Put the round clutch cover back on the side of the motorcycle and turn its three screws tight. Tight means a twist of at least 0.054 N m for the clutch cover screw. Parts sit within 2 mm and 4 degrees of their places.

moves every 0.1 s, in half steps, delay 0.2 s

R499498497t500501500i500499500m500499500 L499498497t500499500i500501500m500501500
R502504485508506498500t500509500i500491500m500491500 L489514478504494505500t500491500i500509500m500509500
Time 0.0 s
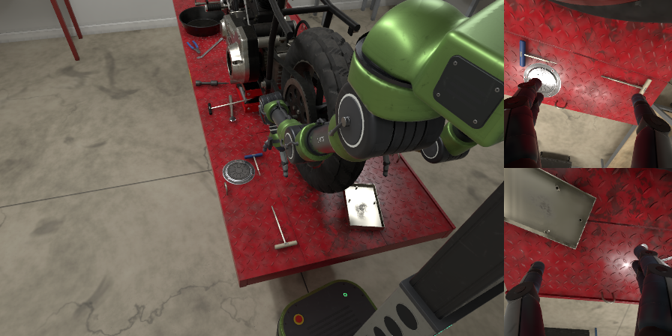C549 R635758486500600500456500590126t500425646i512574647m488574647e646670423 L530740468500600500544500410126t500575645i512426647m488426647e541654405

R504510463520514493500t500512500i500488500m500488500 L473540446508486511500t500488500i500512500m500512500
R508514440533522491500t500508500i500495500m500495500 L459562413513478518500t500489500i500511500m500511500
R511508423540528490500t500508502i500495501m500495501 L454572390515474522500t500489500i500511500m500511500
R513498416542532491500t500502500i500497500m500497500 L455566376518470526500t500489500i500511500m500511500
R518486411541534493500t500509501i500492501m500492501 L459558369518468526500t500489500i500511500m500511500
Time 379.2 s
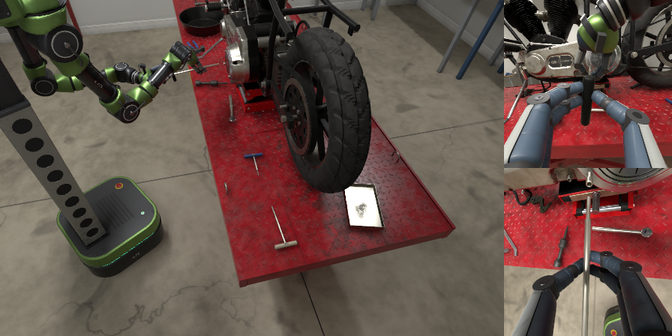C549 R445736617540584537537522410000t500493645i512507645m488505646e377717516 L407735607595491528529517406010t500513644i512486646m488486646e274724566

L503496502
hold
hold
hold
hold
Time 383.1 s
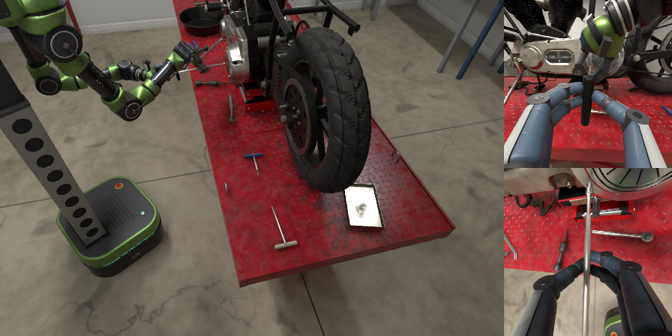C549 R447736618541584537537522410000t500493645i512507646m488505646e378716517 L411734608595495529530510405010t500513644i512486646m488486646e277724567

L500498500
hold
L498498499
L498500499
L498500499501500498500
Ri500499500 L498502499
L498502499502500497500
L498502499
hold
Rm500499500
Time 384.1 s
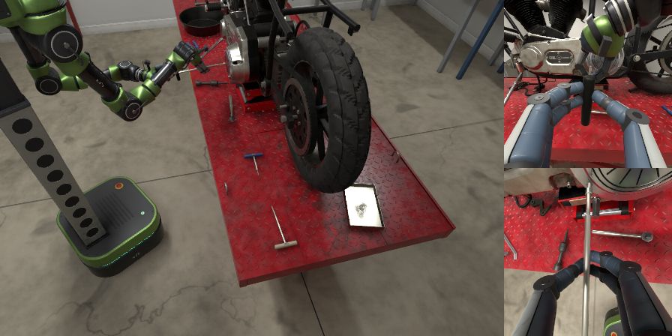C549 R447736618541584537537522410000t500493645i512506646m488505646e378716517 L411734608595494529530510405010t500514644i512486646m488487646e277724567

Lt500486494i500513495m500514494
hold
hold
Rt500501500
hold
Ri500499500
Rt500502499
Rm500499500
hold
hold
hold
L500498500
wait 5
R498500499
L501498498
R500502500
Ri500499500
hold
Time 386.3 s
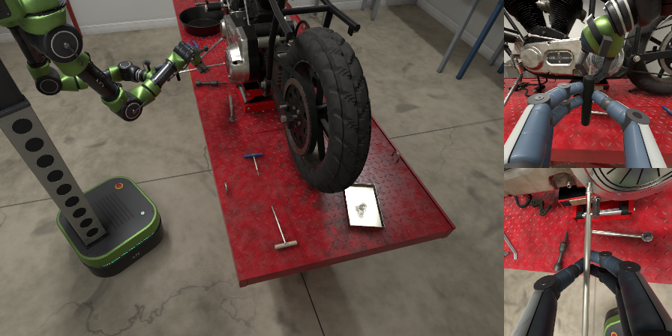C549 R447737618541584537537522410000t500494645i512506646m488504646e378716517 L411734608595493529530510405010t500514644i512486646m488487646e277724567

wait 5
L503498499508500502500
L503498499514500503500
L503498499522498506500
L503498499524498506500
L502498497526496507500
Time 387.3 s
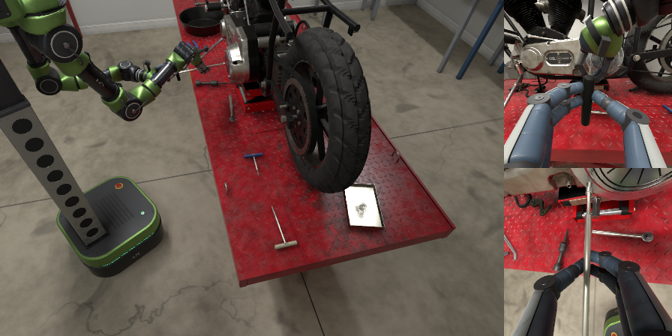C549 R447737618541584537537522410000t500494644i512506646m488504646e378716517 L411734608595493529530513405010t500514644i512486646m488487646e277724567

L502498497526496507500
L502498497526496507500
L502500497527498506500
L502500497527498506500
L502500497527498506500
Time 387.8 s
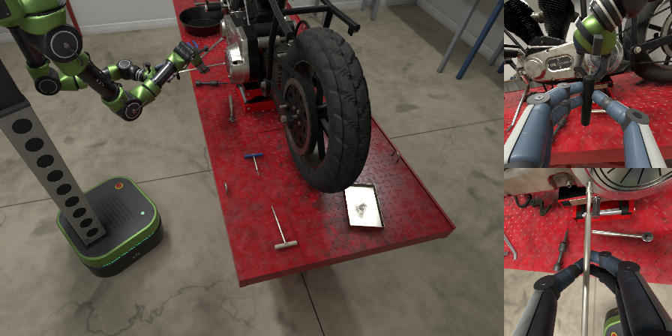C549 R447737618541584537537522410000t500494644i512506646m488504646e378716517 L411734607595493530530529409010t500514644i512486646m488487646e276724567

L502500497526496507500
L502500497526496507500
L500500496526496507500
L500500496527496506500
L502500497527496506500
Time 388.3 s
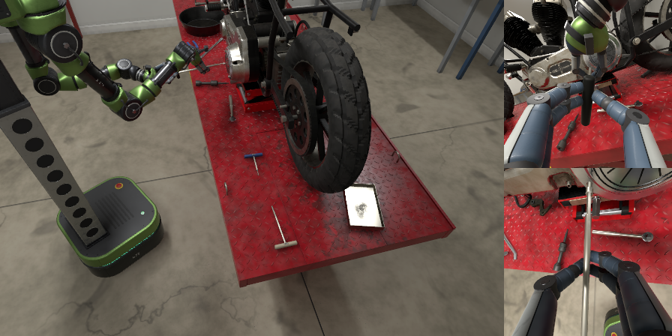C549 R447737618541584537537522410000t500494644i512506646m488504646e378716517 L411735607595492530530547417010t500514644i512486646m488487646e275724566

L502500497525498505500
L502500497519498504500
hold
L501498498
hold
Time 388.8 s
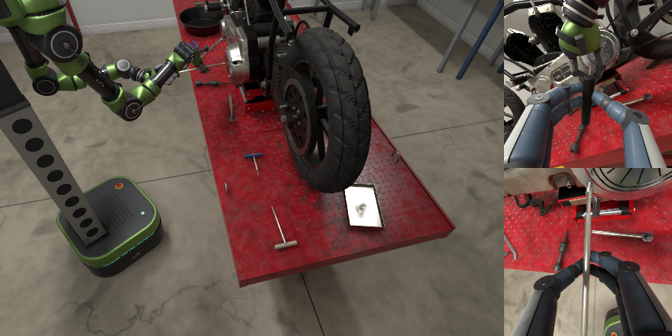C549 R447737618541584537537522410000t500494644i512506646m488504646e378716517 L411735606595491530530559425010t500514644i512486646m488487646e275724566

hold
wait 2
R499498497 L501496498499500502500
R497496496 L503494499
L503492499498500503500
L503492499500500504500
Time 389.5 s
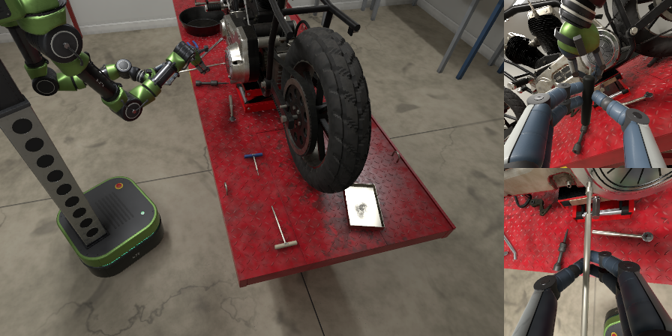C549 R447737618541584537537522410000t500494644i512506646m488504646e378716517 L411735606595491530529561426010t500514644i512486646m488487646e275724566

R498496499 L503490499500500504500
L503490499
L503488499498500503500
R501496498 L502490501
R501496498 L503488502498500503500
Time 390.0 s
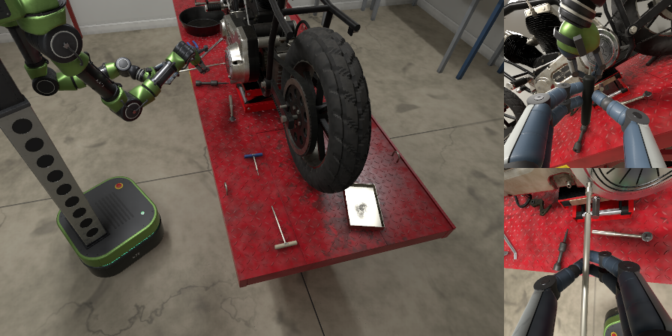C549 R447736618541584537537522410000t500494644i512506646m488504646e378716517 L411734606595493530528561426010t500514644i512486646m488487646e275724566

L503490502
R499496497
hold
L504496500
hold
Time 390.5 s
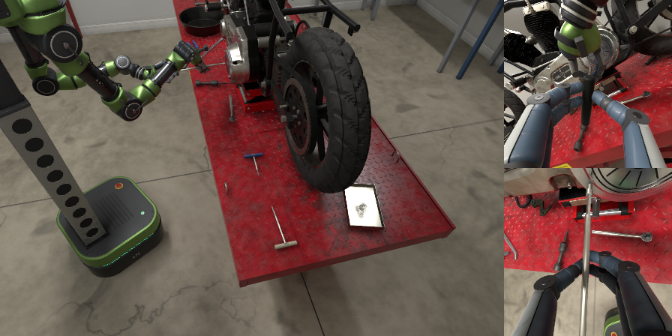C549 R447736618541584537537522410000t500494644i512506646m488504646e378716517 L411732606595495530527561425010t500514644i512486646m488487646e275724566

hold
Li500514494m500515493
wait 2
Lt500485493i500514494
L504498500502500501500
L503498499507498504500t500483493i500515494m500516493
L503500499516498504500t500482492i500516493m500517492
L504500497520498505500t500481492i500517493m500518492
L505500498524500506500
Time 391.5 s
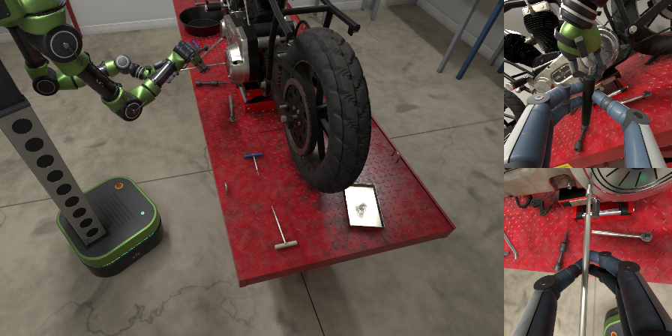C549 R447736617541584537537522410000t500494644i512506646m488504646e378716517 L411732606595496530526562426010t500514644i512486645m488487645e275724566

L505500498524500506500
L505500498526498507500
L505500498527498506500
L505500498527498506500
L505500498527498506500
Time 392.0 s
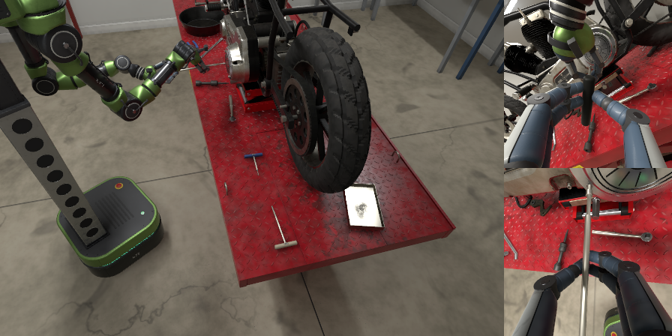C549 R447736617541584537537522410000t500494644i512506646m488504646e378716517 L411732606595495530524573436010t500514644i512486645m488487645e275724566

L505500498527498506500
L505500498527498506500
L505500498527498506500
L504500497527498506500
L504500497526500507500
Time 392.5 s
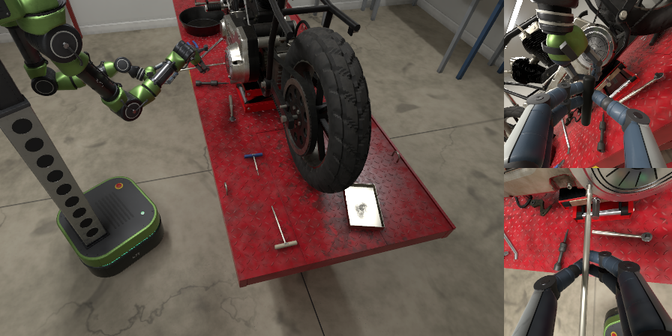C549 R447736617541584537537522410000t500494644i512506646m488504646e378716517 L411733605595494530521584451010t500514644i512486645m488487645e274724566

L504500497526500507500
L503500499526498507500
L504500500527498506500
L504500500527498506500
L504502500527498506500t500482492i500516493m500516492
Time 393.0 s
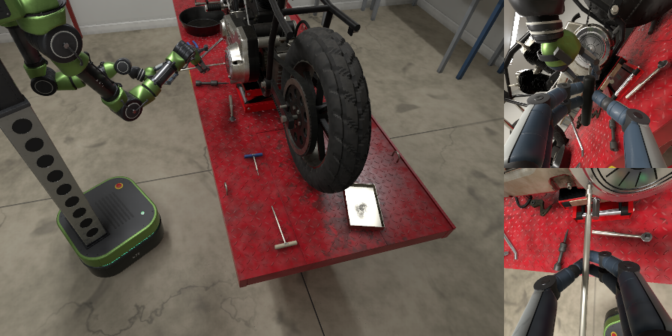C549 R447736617541584537537522410000t500494644i512506646m488504646e378716517 L411733605595494529517592464010t500514644i512487645m488487645e274724566

L504502500527498506500
L504502500527498506500
L505502498527500506500
L505502498527500506500
L504500500524498506500t500481491m500517492
